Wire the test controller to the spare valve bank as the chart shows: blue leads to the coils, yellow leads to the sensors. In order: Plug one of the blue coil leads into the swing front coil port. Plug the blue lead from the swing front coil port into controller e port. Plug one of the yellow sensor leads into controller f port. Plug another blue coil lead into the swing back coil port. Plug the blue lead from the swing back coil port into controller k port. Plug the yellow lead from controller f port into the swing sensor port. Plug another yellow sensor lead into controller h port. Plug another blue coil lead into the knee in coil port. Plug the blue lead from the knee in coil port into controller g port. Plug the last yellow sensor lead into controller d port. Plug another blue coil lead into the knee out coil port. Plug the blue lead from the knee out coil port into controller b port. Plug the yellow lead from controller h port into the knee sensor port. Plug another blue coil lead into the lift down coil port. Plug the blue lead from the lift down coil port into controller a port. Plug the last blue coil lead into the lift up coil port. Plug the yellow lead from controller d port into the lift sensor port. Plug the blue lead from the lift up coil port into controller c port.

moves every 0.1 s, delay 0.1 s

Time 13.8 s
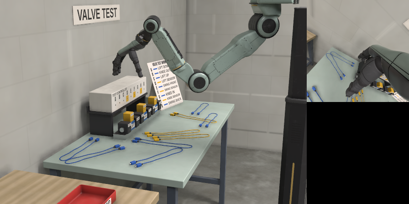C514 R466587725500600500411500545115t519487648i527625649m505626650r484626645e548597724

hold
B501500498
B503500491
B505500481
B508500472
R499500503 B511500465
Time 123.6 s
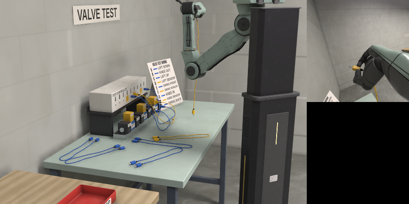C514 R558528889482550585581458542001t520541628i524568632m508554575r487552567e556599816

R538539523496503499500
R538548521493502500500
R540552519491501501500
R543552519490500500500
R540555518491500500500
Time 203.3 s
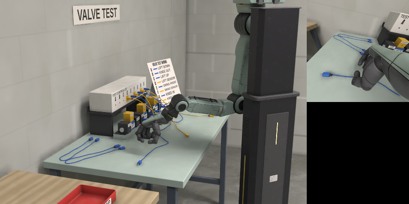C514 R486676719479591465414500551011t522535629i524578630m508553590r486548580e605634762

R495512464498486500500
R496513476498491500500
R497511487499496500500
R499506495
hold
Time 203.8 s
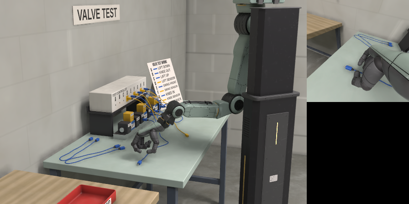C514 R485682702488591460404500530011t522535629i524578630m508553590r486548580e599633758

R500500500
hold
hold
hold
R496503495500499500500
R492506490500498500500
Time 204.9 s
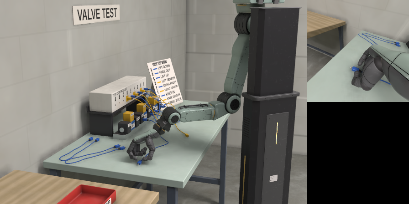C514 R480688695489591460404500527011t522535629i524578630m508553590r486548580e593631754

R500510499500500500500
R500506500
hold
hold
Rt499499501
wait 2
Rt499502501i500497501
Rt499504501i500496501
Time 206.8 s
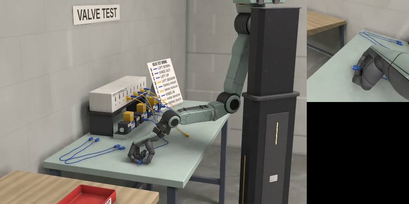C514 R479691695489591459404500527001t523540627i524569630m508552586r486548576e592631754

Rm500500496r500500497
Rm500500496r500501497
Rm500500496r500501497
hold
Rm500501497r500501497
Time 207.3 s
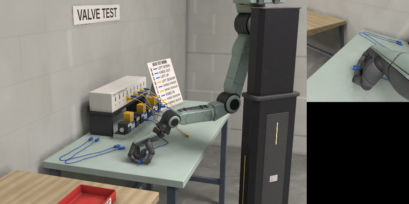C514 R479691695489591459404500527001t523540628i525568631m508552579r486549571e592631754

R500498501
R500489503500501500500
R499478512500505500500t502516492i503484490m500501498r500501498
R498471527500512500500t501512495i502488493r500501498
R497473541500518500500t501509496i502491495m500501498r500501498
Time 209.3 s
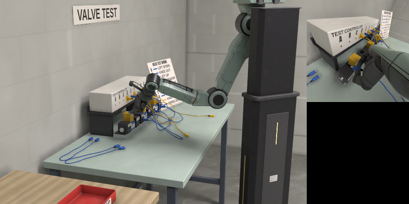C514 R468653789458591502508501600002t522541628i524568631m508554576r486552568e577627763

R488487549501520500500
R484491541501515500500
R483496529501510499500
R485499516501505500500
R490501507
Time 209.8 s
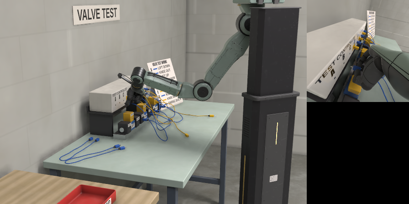C514 R460648812461591515536500593002t522541628i524568631m508554576r486552568e560618769

R496501502500501500500
Rt504516492i504484490
Rt503512495i503488493m500500499r500500499
Rt503507497i502492495
Rt502507497
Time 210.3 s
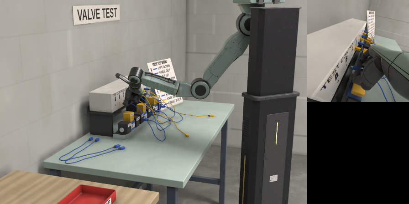C514 R458649813461591515537500593002t523540628i525568631m508554575r486552567e557616770

hold
Rm500500501
hold
hold
R496499502499499498500
R493499503499499496500
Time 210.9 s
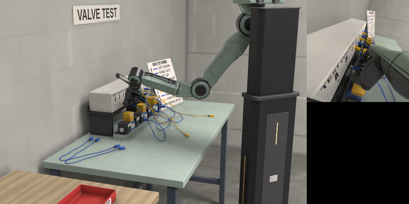C514 R458649813461591515537500593002t524540628i525568631m508554576r486552567e557616770

R492499503499499497500t501509497i501491495r500500501
R493500503t501508497i501492495
R494500503
R494499502
R496499501
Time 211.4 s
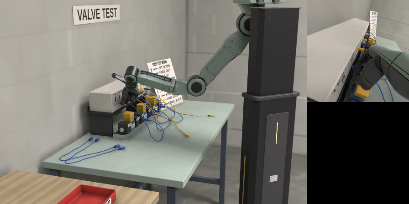C514 R454649814464592513535500593002t524540628i524568631m508554576r486552568e552612771

Rt501510496i502490495
Rt502512495i503489494
Rt502513494i503487492
Rt502515493i502485491
Rt502516492i501483489
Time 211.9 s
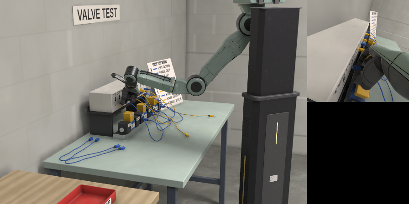C514 R454649814464592514536500593001t523541628i527568631m508554576r486552568e552612771

Rt502517491i500482488
hold
Rt504517492
hold
R498500500500501501500
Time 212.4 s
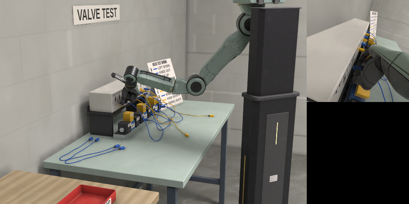C514 R454648814464592514536500593001t523541628i526568631m508554576r486552568e551612771

R497501499501506503500
R495501498502509504500
R492500498
R491499499500502501500
R492499500
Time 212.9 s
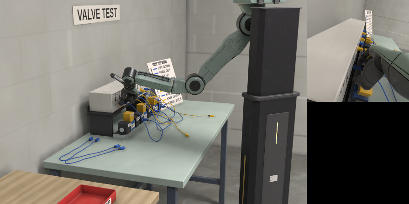C514 R453649814462591519544500590001t523541628i526569631m508554576r486552568e549610770

R492500501
R493501502
R493500503
R493498503
hold
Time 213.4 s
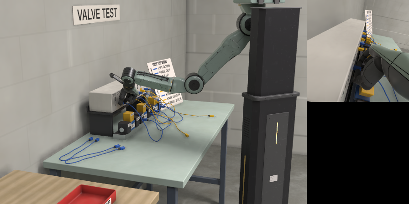C514 R451649814462590519545500590001t522541628i526569631m508554576r486552568e548609770

R494497500
hold
R493498500
R492499500
Rt506517491
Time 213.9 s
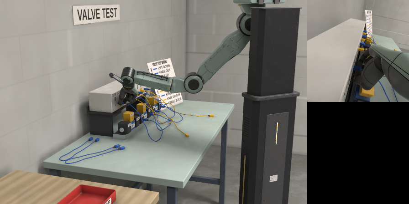C514 R451649815462591519545500589001t522541628i526569631m508554576r486552568e548609770

hold
hold
R497500500t504511495i501488493
R501500500t501503499i500497499
R502500500t500499500i501500500
Ri501501500
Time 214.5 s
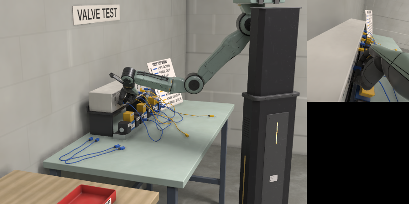C514 R451649815461590519544500590002t522541628i525569631m508554576r486552568e549609770

R502498499t500499500i500501500
R503496498t500499500i500501500
R505491496t500496500i500504499
R506487494t500496500i500504499
R508485493t500498500i499504499m500500501r500499501
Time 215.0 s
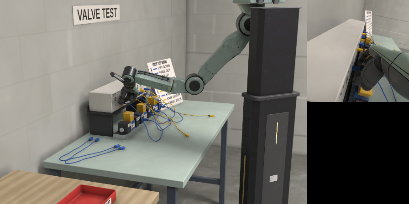C514 R453647814461590519544501590006t522538628i526572631m508554576r486552568e550610770

R510486493m500499506r500498506
R510490495t500501500i498501500m500498509
R508494497m500498509r500499507
R504497498m500500507r500499506
Rr500499505
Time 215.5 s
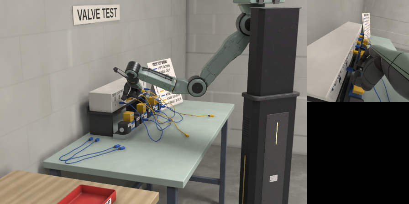C514 R458640811461590519544501590008t522537628i524576630m508552585r486550574e553613768

Rt501500500m500500503r500499503
hold
Rm500500501
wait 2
R508495501t500498500i500502500
R517491503500499500500
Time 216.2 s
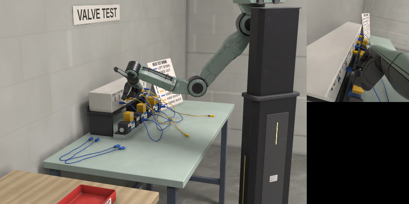C514 R458640810462590519544500590008t522537628i524576631m508552589r486548579e553613768

R531496511500498500500
R544503521500497499500
R550511528500496499500
R551516531500496500500
R551519533500497499500
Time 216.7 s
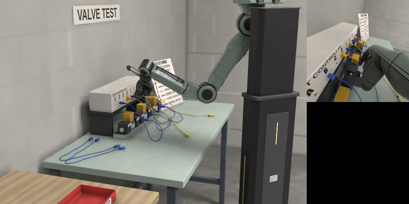C514 R476640818461591516540500592011t522535628i524578631m508552590r486548579e569623771

R550520534501497499500
R549520535501498500500
R549519535500498500500
R548518536
R548517537501499499500
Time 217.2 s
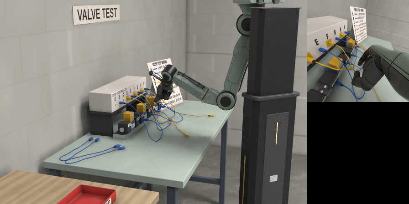C514 R505651837461591513534501594011t522535628i524578631m508552590r486548579e596633774

R548517536
R548516536
R549515536500500499500
R551514535
R550513532501500500500
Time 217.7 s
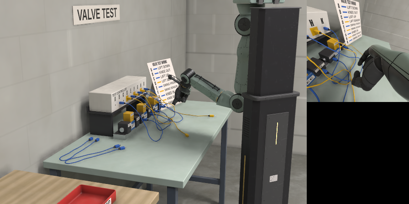C514 R532660857461591512532501595011t522535628i524578631m508552590r486548579e613635770

R548512529
R548511526501499499500
R548511524
R549512523501499499500
R550512521501498499500
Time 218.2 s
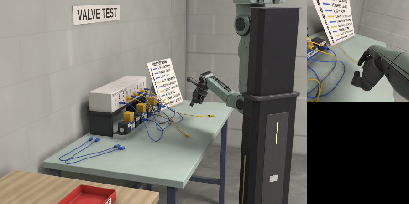C514 R559666873461591511530501595011t522535628i524578631m508552590r486548579e618635763

R550512519501498499500
R550513518501498499500
R549515518500498499500
R542518516500498499500
R533519513
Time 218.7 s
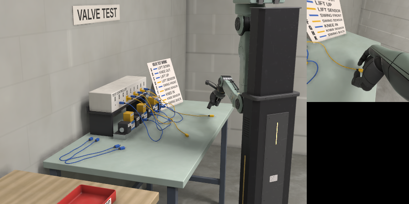C514 R587674883461591509525501597011t522535628i524578631m508552590r486548579e617635763

R518518508500499499500
R505514504
R500508501
hold
R500500500
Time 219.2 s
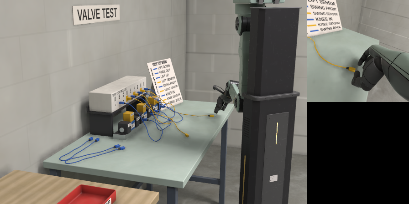C514 R596682887461592508522501597011t522535628i524578631m508552590r486548579e616635766

hold
hold
hold
R495503503501498501500
R490506506501496501500
R487509507500495501500
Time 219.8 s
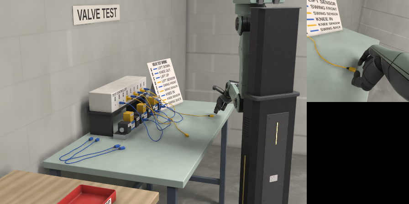C514 R596682888461592509522500598011t522535628i524578631m508552590r486548579e616635766

R487511506500495501500
R490512505500496501500
R494512503500497501500
R498512501
R500510500
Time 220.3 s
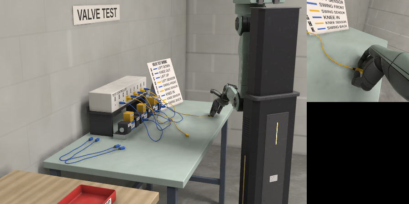C514 R590689891459591505513500599011t522535628i524578631m508552590r486548579e616635771

R500506500
hold
hold
Rt499500501i499500500
Rm500500501
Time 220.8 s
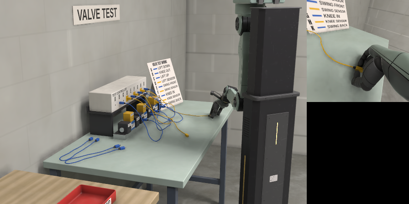C514 R590691891458591505513500599011t523535628i524577630m508552589r486548579e616635771

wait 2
Rt499500501
Rt499503501i500497501
Rt499504500i500495500
Ri501495500
Rt500503500i501495500
Ri501495500
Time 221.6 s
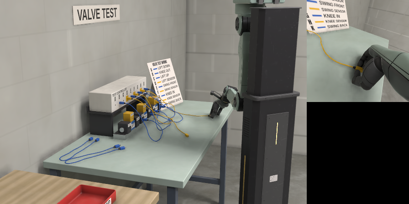C514 R590691891458591505513500599005t523538628i524573630m508552590r486548579e616635771

Ri500495500
Rt499498500i499500500
Rt500505498i501494497m500500498r500500499
Rt501512494i502489493m500499496r500500496
Rt501517492i503484491
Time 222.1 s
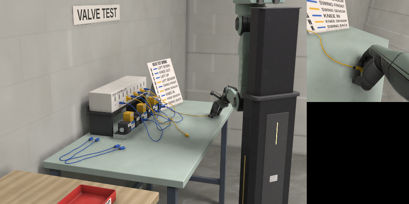C514 R590691891458591505513500599002t523540627i525568630m508552589r486548579e616635771

Rm500500496r500500496
Rt502517492i503483490m500500496r500500497
Rt501518492i500483490m500500496r500500497
Rt502518492m500500496r500501497
hold
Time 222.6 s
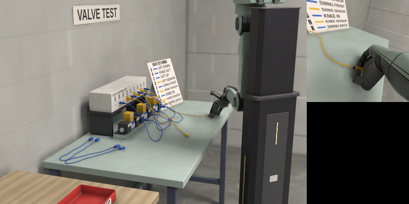C514 R589691891458591505513500599000t522541627i526568631m508552582r486548573e616635771

Ri502482489m500500496r500501497
hold
R500497499500501500500m500501497r500501497
R500489499500502500500
R498481498500506500500t503516492i503483489m500502498r500502499
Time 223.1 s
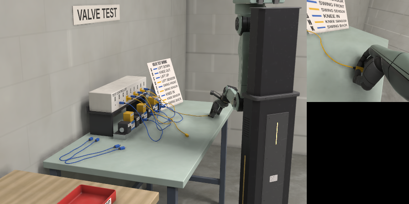C514 R590690890458591506514500599001t522541628i524569631m508553577r486550568e616635771

R495479494500513500500t503512495i503487492r500502499
R493485491500518500500t502508496i501490494m500501498
R492495491500520500500t502510495i500489493m500500499
R492502491500520500500t502512494i501486492
R492504492500519500500t503515493i503485491m500500501
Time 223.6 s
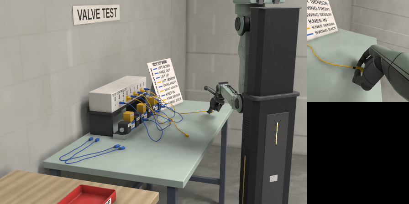C514 R587683887462591518543500591002t523540628i525568631m508554575r486552567e617635764

R493505491500519501500t503517492i504483490
R492502490500520501500t503518491i504482489
R492499489500522500500
R491497488499524500500
R489495485499526500500
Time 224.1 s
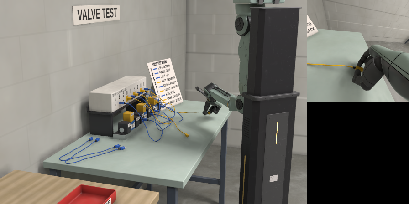C514 R583683882472590532575500566002t523540628i524568631m508554576r486552567e618635763

R487493483499528500500
R485495482499530500500
R485500481499530500500
R487511484499525500500
R490521489498518500500
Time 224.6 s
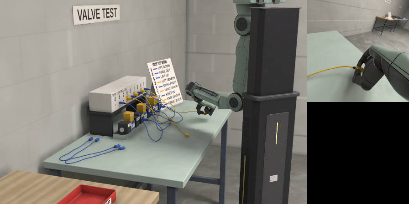C514 R577682873492590543598500518002t523540628i524568631m508554576r486552567e610635774

R494521494498510500500
R498516498498504500500
R500509499
Rt502514494i503486491
Rt502509496i502490494m500500499r500500499
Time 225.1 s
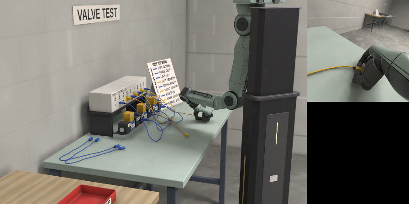C514 R575690870499590543600499504002t523540628i524568631m508554576r486552567e604634779

Rt502508497i502491495
hold
Rt501508497r500500501
hold
hold
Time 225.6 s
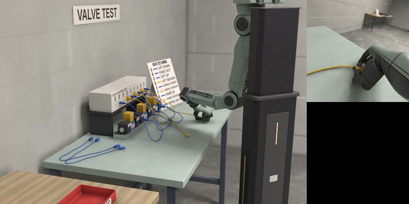C514 R575690870498591542600500504002t523540628i525568631m508554575r486552567e604634779

Rt501506498i501494497m500500501
Rt500502499i500498499m500500501
Rt500499500i500501500m500500499
Rm500500499
Rt500499500i500501500
Rt500499500
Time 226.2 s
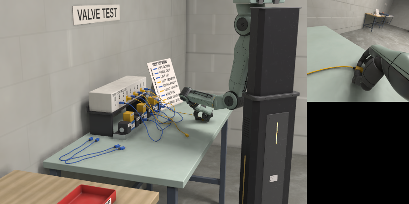C514 R575690870498591542600500504004t523539629i525570632m508554574r486552567e604634779

Rt501496500i500503499
Rt500493500i499509499m500499505r500498504
Rt500495500i499508499m500497509r500499506
Rt499499500i499504500m500499510r500499506
Rt499502500m500500507r500499506
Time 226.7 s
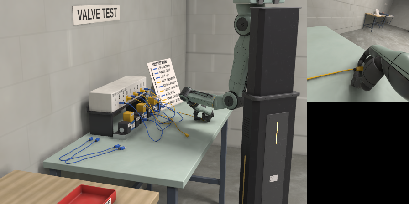C514 R575690870498591542600500504013t523532628i524578630m508552581r486551572e604634779

Rm500501506r500498505
R500499500r500498505
R500495500t500501500
R500491499m500500501
R499486495
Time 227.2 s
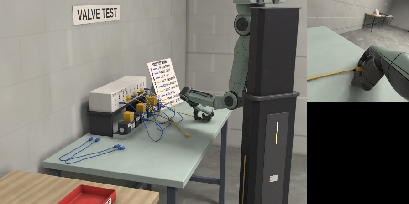C514 R575688870498591542600500504012t522535628i523578631m508553589r486548579e604634779

R497482490
R496484483
R495490481
R497495488
R499499497
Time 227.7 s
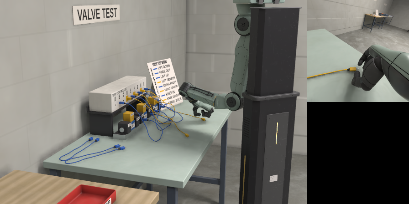C514 R573681863498591542600500505011t522535628i523578631m508552589r486548579e606634776

hold
hold
hold
R500498500
R500491502500498500500
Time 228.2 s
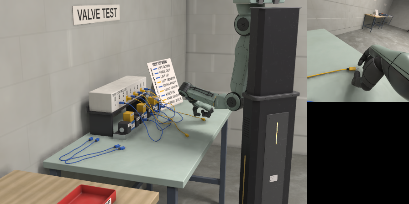C514 R573681863498591542600500504011t522535628i523578631m508552589r486548579e607634776

R500484505500493500500
R500484512500484500500
R500488518500476500500
R500493520500471500500
R501498520500469500500
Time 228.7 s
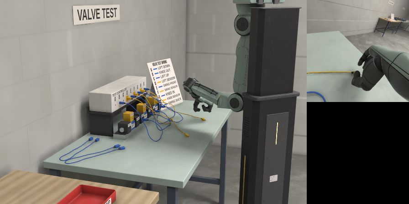C514 R572674869487591539595500533011t522535628i523578631m508552589r486548579e610635773

R501501519501468500500
R500502517501469501500
R500503514501471501500
R501503512501473501500
R501503510501475500500
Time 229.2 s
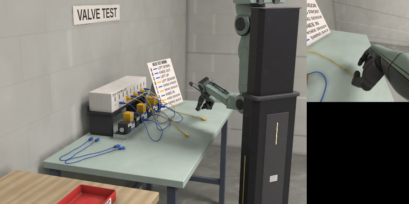C514 R571675878467591524561501580011t522535628i523578631m508552589r486548580e618635764

R501502508501476500500
R502502506501477501500
R502501505501478501500
R501501504501478501500
R501501503501478501500
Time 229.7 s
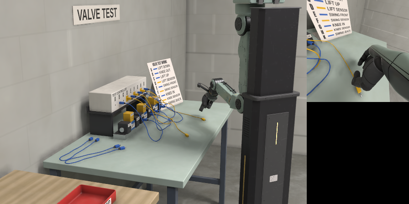C514 R572676881460591508519500598011t522535628i523578631m508552589r486548579e617635763

R502501502500478500500
R502500502500476500500
R502500501500474500500
R502500501500472500500
R501500501499470501500
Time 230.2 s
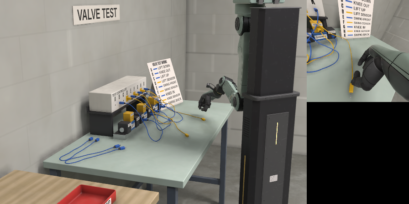C514 R573677880460591489473500596011t522535628i523578631m508552589r486548580e616635772

R501499501499469501500
R501499502499468500500
R501499502499467500500
R501498502499467500500
R501499503499468500500
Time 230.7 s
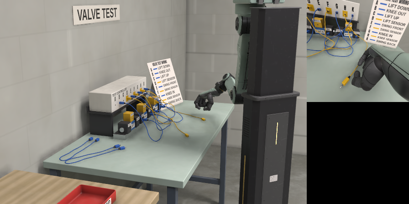C514 R574676880473591468422499563011t522535628i523578631m508552589r486548580e616631795

R500499503499468499500
R499500503499468499500
R499501502499468499500
R500504501499470499500
R500507499499474500500
